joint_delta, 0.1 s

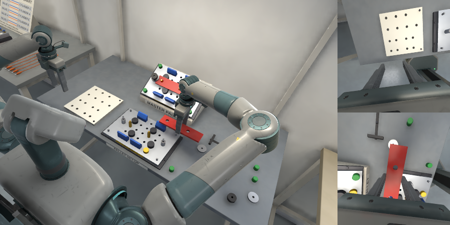R joints 115 28 -112 102 -70 77 -22, 588 -116 110, 0 0 -100, -100 0 0, 56. L joints 104 84 -76 120 106 -113 40, 399 493 185, 0 0 -100, 0 -100 0, 66. Torso joints 622. Base. Camera -45 -347 867, 64 31 -71, 52 -85 9

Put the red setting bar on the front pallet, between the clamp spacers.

R505435516527513478586490 L500500500501500501500500 B500500500
